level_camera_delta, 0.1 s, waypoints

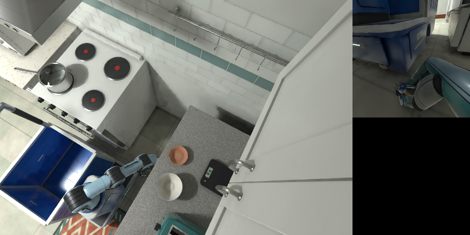R -336 2157 117, -23 79 -57, -92 0 38, 18, tips 18 31 148, 18 81 150, 8 51 88, -12 48 79, -25 46 71. Camera 2174, 0 95 31, 100 0 0

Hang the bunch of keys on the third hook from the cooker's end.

R501502500500500500493t500504500i500494500m500500500r500500500l500500500
